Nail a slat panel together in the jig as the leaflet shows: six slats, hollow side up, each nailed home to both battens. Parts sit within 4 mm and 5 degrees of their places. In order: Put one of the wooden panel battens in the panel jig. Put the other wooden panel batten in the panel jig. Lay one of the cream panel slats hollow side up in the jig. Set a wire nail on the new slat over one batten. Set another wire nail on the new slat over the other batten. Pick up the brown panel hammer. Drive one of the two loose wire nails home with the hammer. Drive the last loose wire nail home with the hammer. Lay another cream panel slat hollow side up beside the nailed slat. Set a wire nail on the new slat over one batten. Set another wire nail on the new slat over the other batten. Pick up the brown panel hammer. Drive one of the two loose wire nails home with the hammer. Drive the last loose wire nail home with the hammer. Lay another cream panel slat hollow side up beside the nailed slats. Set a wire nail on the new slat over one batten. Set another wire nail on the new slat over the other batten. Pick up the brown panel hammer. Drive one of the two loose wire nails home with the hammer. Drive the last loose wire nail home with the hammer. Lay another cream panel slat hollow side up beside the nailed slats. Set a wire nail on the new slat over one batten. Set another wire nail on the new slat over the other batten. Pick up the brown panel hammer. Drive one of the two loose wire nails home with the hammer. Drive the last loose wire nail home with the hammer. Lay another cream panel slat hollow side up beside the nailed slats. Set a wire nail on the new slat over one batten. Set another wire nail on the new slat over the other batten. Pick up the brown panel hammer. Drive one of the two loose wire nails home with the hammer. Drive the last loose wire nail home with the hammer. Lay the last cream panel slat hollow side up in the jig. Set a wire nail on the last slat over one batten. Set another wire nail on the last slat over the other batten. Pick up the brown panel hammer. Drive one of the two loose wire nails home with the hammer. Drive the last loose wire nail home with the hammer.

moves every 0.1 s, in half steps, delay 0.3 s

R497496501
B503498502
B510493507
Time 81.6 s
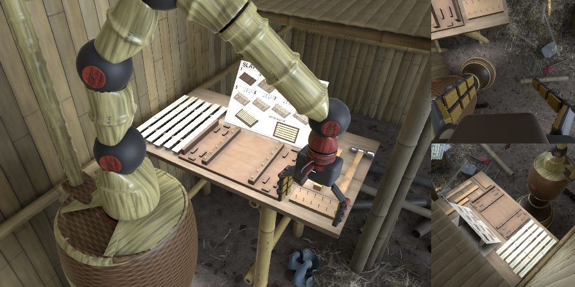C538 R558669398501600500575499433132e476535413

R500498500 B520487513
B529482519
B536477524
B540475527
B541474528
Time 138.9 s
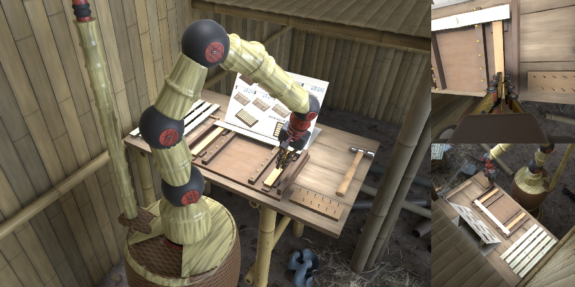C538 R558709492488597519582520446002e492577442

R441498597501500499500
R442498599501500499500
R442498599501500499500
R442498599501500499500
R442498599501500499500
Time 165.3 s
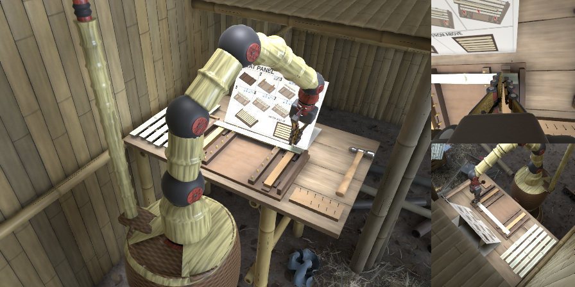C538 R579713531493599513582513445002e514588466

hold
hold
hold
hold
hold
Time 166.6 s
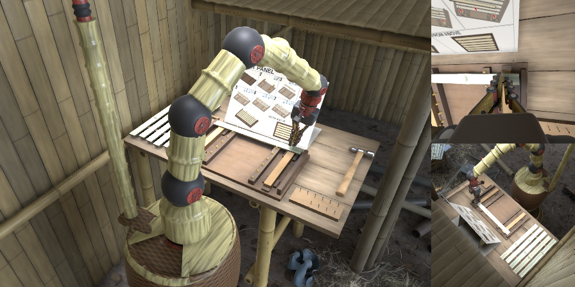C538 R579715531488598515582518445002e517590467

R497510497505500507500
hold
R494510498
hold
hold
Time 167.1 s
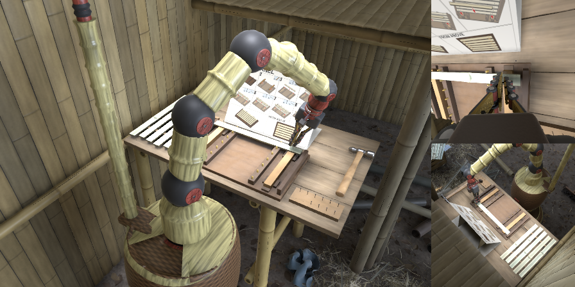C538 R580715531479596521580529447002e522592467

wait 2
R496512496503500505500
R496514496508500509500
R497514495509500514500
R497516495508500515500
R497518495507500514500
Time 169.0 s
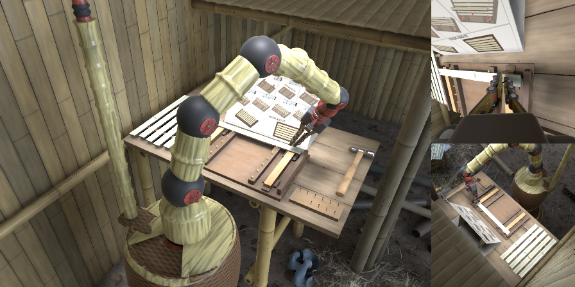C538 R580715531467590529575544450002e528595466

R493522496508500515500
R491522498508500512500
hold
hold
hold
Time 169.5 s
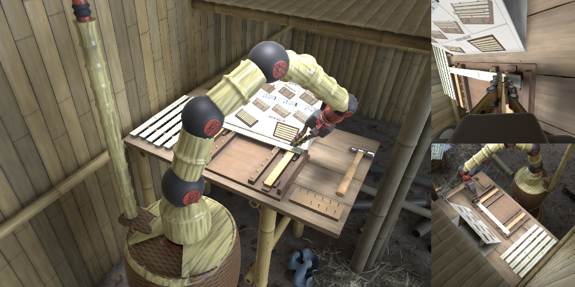C538 R581716530457583535569556454003e534599465

hold
hold
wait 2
R487526499
R487530499
hold
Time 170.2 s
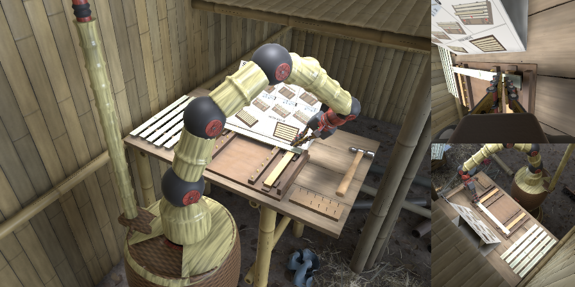C538 R581716530455581537568558455003e536600465

hold
hold
R487530499497500500500
hold
hold
hold
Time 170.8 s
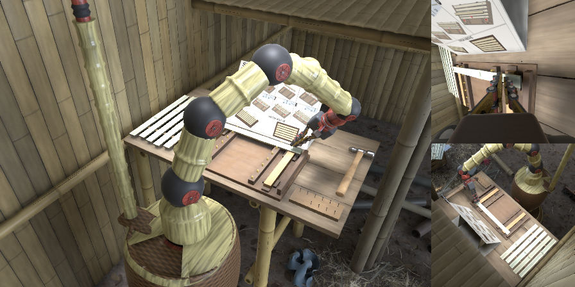C538 R581716530455581538568559455003e536601465

R486532498
R484534500
R486534498
hold
hold
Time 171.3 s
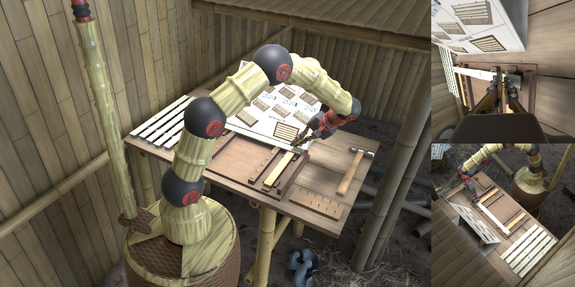C538 R581716530454581537567559455002e536601465

hold
hold
hold
hold
hold
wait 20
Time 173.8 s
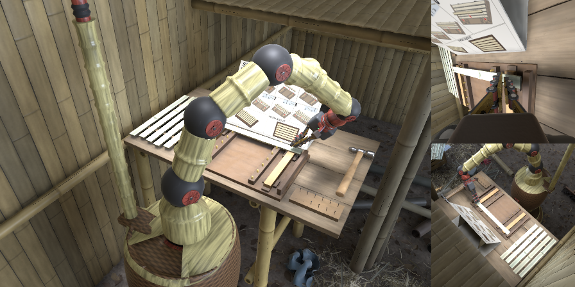C538 R581716530454581537567559455003e536601465

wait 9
R487526499
R487520499
R490516499500500500500
R490510499
R493506499
R493502499
hold
hold
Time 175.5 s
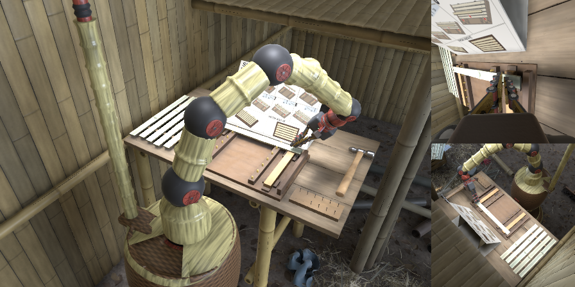C538 R581716530454581537567559455003e536601465

R493502499
hold
hold
R494500500
R496500499500500500514
R496500499500500500506
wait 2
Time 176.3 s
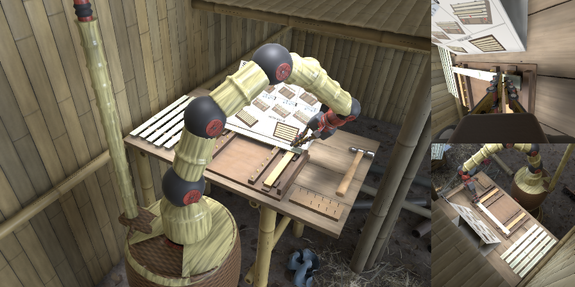C538 R581716530455581537568559455003e535600465

hold
hold
hold
hold
hold
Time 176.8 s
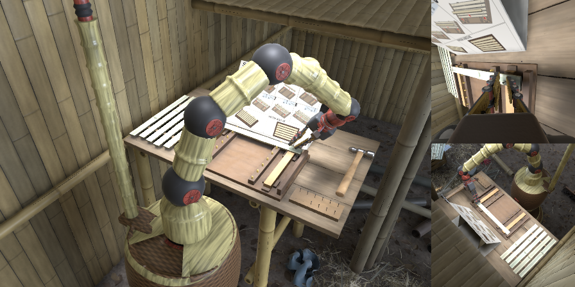C538 R581717530454581537568559455020e535600465

hold
hold
hold
R501484496
R507472493
R509456490
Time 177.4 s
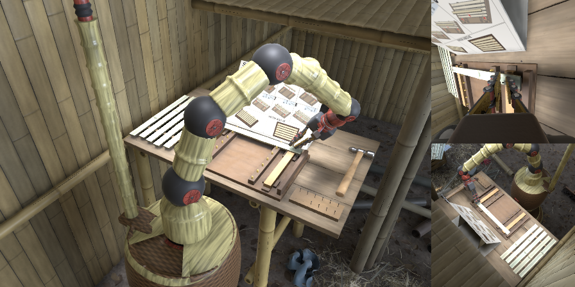C538 R581717530454581537567559455012e535600465

R512448487499500499530
R519450485494500492500
R524464481488498484500
R524482481481498476500
R527492481477498472500
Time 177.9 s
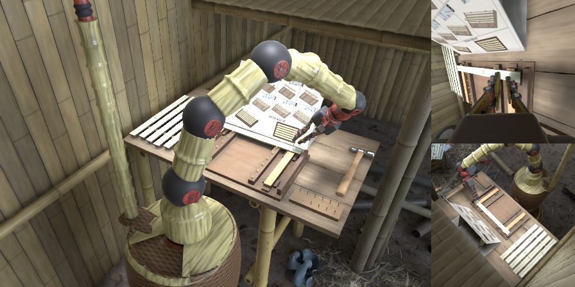C538 R584708527455582537568558454012e534598463

R527496481475498470500
R528498480477498472500
R530498481477498472500
R534500482475498470500
R539502486475498470500
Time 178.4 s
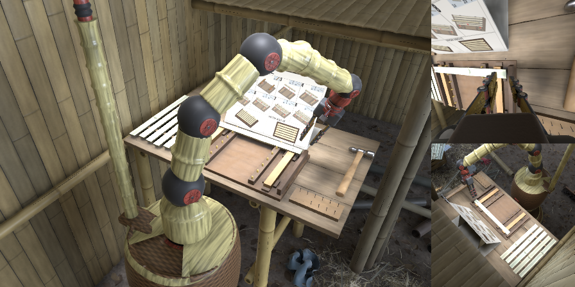C538 R592705522475595520579532448034e527592462

R546502490477500472500
R568506496486500482500
R592510501
R604516506500500497500
R606516510
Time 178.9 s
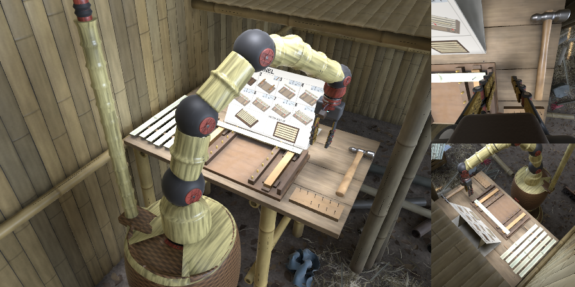C538 R603705519499600501584502445042e524591466

R602514515
R599514515
R590520518
R578524518
R554528518
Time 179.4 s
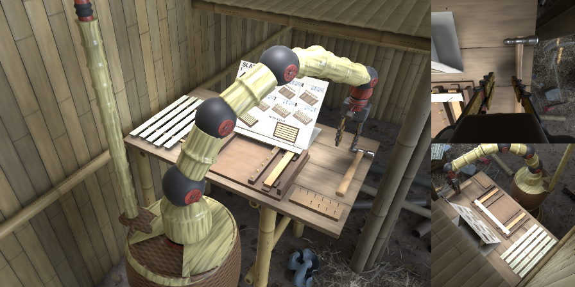C538 R630710522499600500584500445042e541605472

R528526517
R506516511
hold
hold
hold
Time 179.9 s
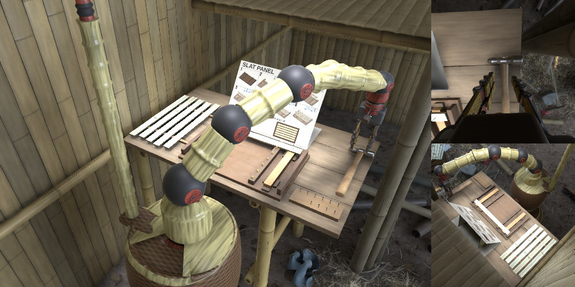C538 R646716526499600500583500445042e555621477

hold
hold
hold
hold
hold
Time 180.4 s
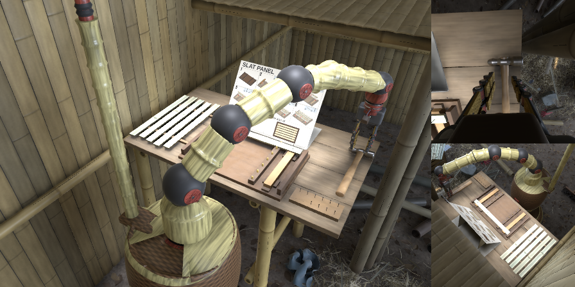C538 R646717527500600500584500445042e555622477

R505512497
R511530494500502500500
R508544494
R503542497
R499536499
R497530500
R497518500
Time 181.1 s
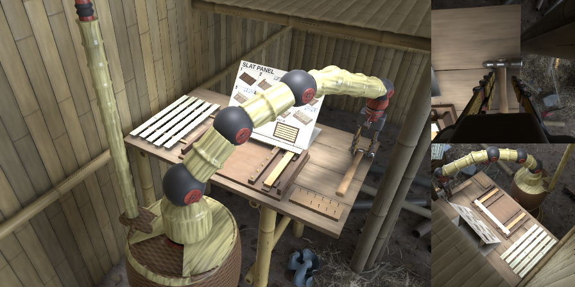C538 R648724526500600500583500444042e558625478

hold
hold
R497494497500500500460
R497496497500500500460
R497496500500500500460
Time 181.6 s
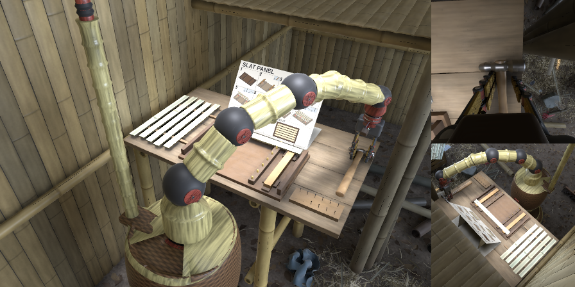C538 R648730526500600500583500444042e559628478

R497496500
hold
R496496499500500500461
hold
R499496499
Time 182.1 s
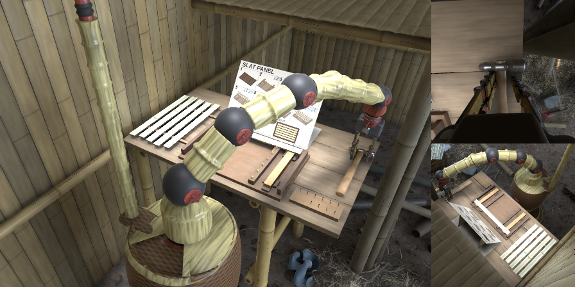C538 R648730526500600500583500444036e559629478

hold
hold
hold
hold
R499474499
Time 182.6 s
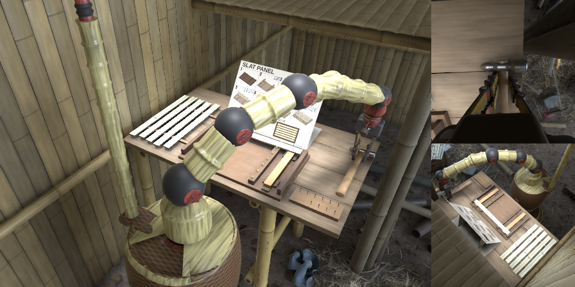C538 R648730526500600500583500444024e559629479

R496450499
R487420494504502501500
R471408485509504508500
R455416476514506518500
R444436469520508526500
R437452466523510528500
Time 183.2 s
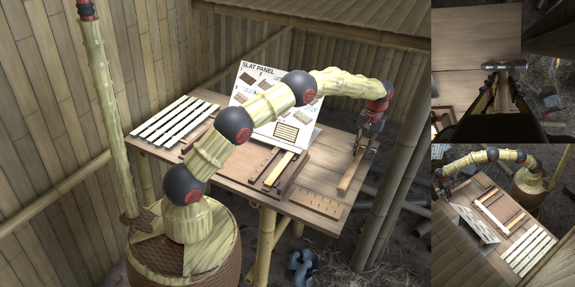C538 R648725526500600500583501444024e557624477

R434454463523512531500
R430452465523510531500
R430450468525510530500
R430452470525510530500
R430456476523510531500
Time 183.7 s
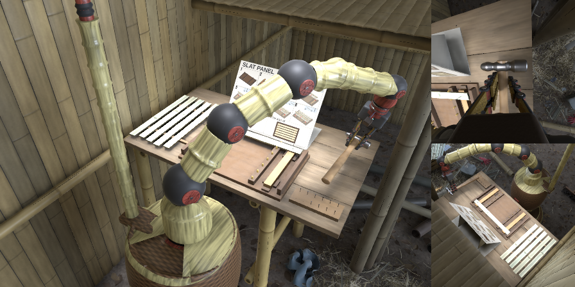C538 R635709519482597517577524440024e553612466

R434460484526512528500
R439464491527512524500
R443468495530514521500
R449472500531516519500
R451476504532516518500
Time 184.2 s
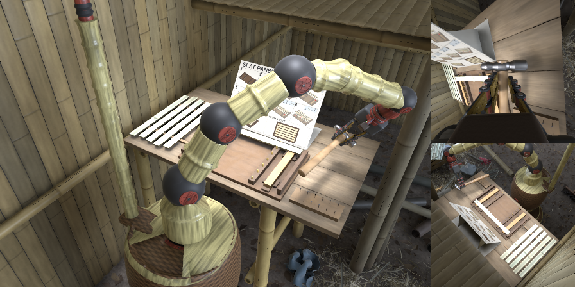C538 R616697511460581542558558443024e548604455

R451476507531516516500
R451476510532516515500
R450476512532516515500
R448478513532516515500
R450478514531516516500
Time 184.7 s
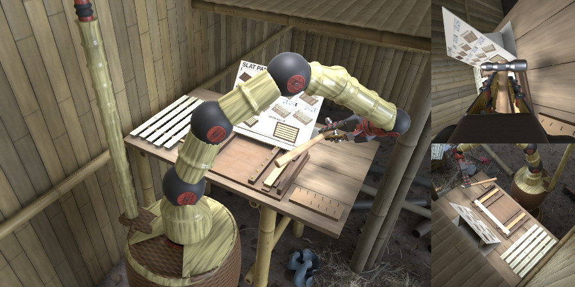C538 R603691512457559568540580455024e542599447

R450480514532516518500
R451478513534516516500
R450478512532516515500
R450478512532516515500
R450478514532516515500
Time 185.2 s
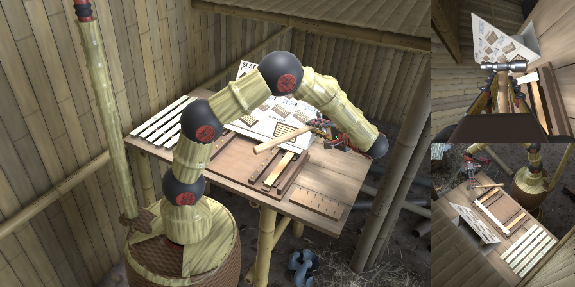C538 R590687516463532587523594476024e537597443

R450480514532516515500
R451478513532516515500
R454480510531514514500
R464484508525510511500
R473488506516506509500
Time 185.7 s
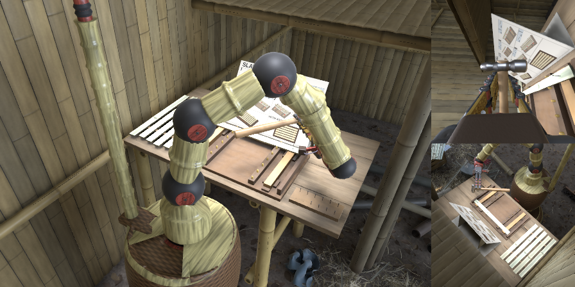C538 R577682520475500597508600502024e533597443

R485492502507504504500
hold
hold
hold
hold
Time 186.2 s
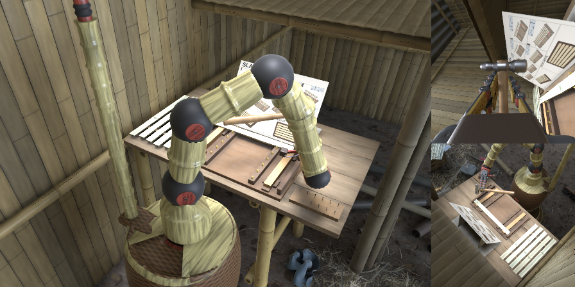C538 R570680522485481597500598520024e533600445

hold
R497494500503500500500
hold
hold
R497630521469500496500
R495720533447500493500
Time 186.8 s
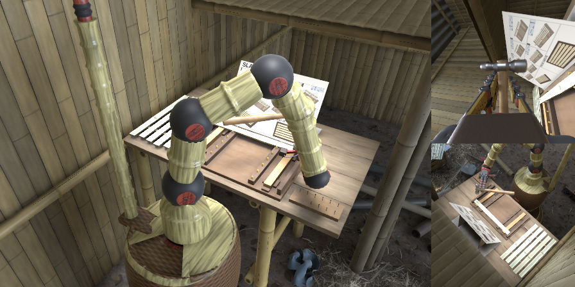C538 R569679522485480597500598520024e533600445

R496566507487500502500
R499360477530500505500
R492446488503500500500
R488628516468500493500
R499548510496500502500
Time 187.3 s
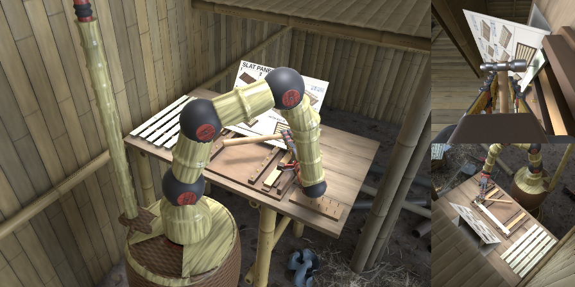C538 R569706526484499599503600501024e541609448

R505366483532498507500
R495446488506498500500e485472492
R485626514468500493500e545544521
R498548509496500502500e529528512
R504344480537500506500
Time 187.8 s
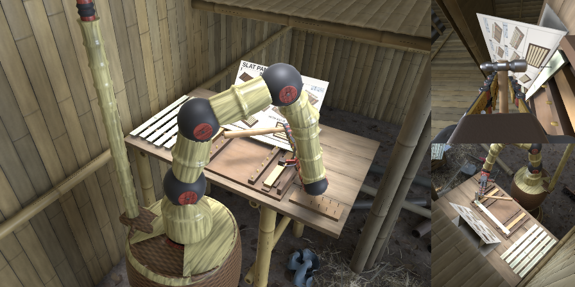C538 R570692524485489598500599511024e536604446

R497312468537500503500
R486414480
R499488499
hold
hold
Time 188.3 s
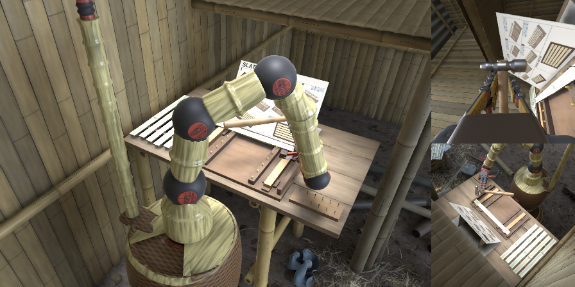C538 R570684523485484598500599516024e532599445

hold
hold
hold
hold
R498632520469500496500
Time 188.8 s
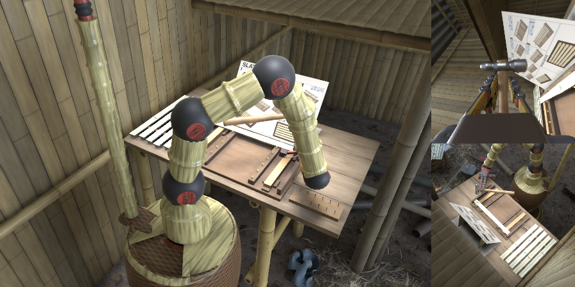C538 R569680522485480597499598520024e533600445

R495724533446500492500
R496568510486500498500
R500360479529502504500
R492448488504500501500
R488632516470498495500
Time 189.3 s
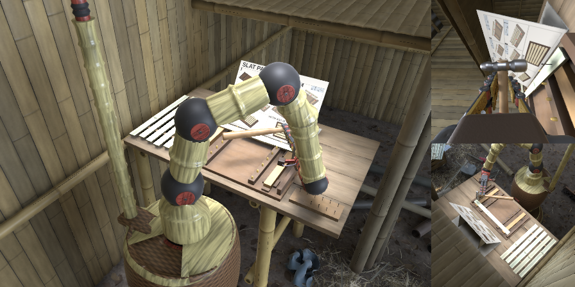C538 R569704525484498599502600502024e541608448

R499552510496500502500
R506366484532500507500
R495446488503500500500
R485628514468500493500
R498548509496500502500
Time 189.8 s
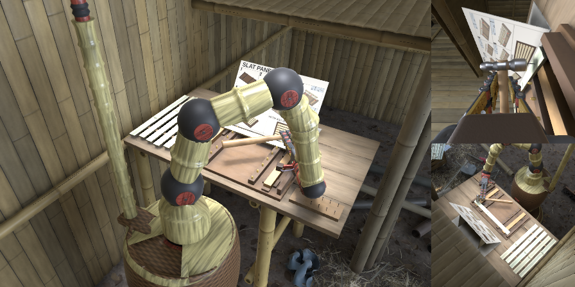C538 R568707525484500599503600501024e541610448

R505368486532500507500
R496450489504500501500
R485628514468500493500
R496546507497500500500
R505364483533500505500
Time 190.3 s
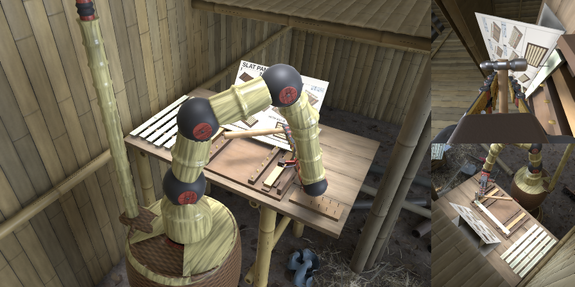C538 R570693524485490598500599510024e536604446

R496450489504500501500
R487628515468498493500
R498548509496500502500
R506366484533500505500
R496448489506500500500
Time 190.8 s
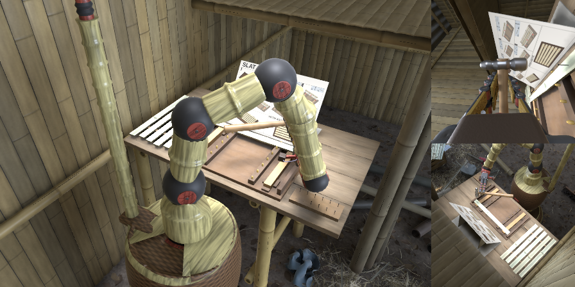C538 R569692523485493599502600508023e535603446

R485628514468500493500
R496548507496500502500
R504342480537500506500
R498314469536498505500
R487412481518498500500
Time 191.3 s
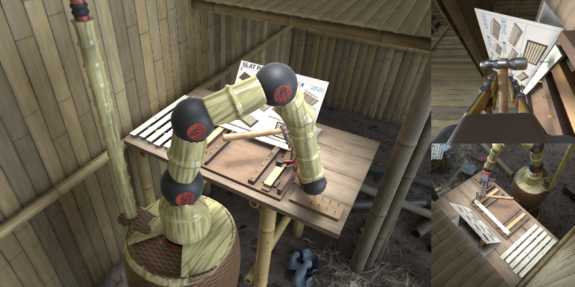C538 R567704525485500599503600501023e539609448

hold
hold
hold
hold
hold
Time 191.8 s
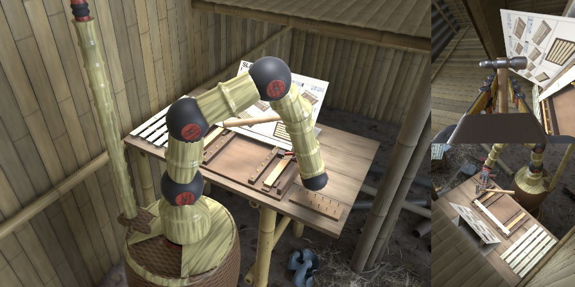C538 R568681521485481597499598519023e533601445

hold
hold
R496496502499500499500
R492516506491500498500
R493628523466502494500
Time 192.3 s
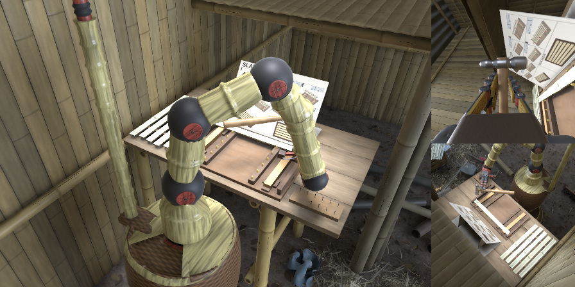C538 R568682521485480597499598520023e533601445

R495710530450502493500
R499554507490500499500
R499358480530500505500
R495446490503500500500
R488628513468500493500
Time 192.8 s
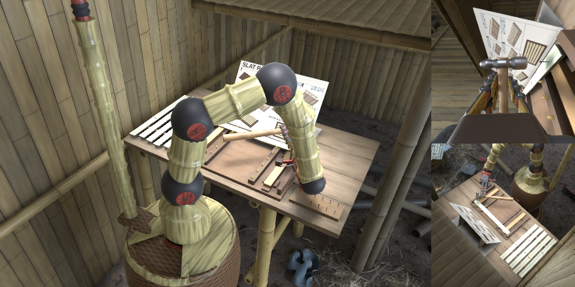C538 R567705525485501599503600500023e539608448

R499548507496500502500
R505366486533500505500
R496450489507500501500
R487628512470500495500
R496546507496500502500
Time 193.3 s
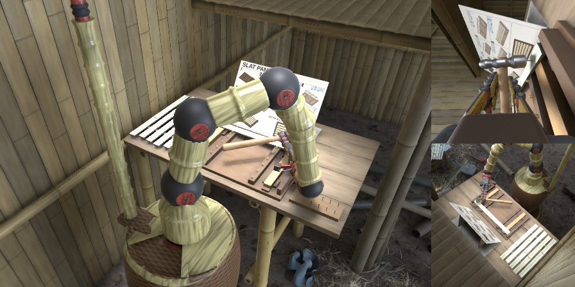C538 R567705525485499599503600501023e538609448

R505364486533500505500
R496450489504500501500
R487628512468500493500
R496546507494500500500
R503362484533500505500
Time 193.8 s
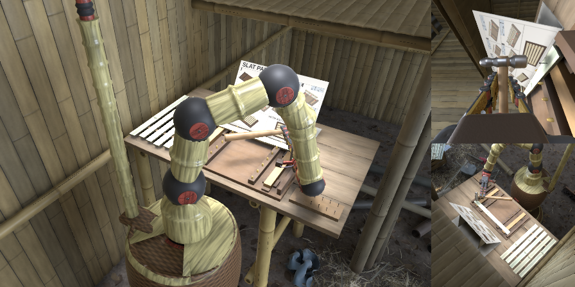C538 R568694524486491599500600509023e535604446

R496446489504500501500
R487628512468498493500
R496546507496498499500
R505364486533500505500
R498446490504500501500
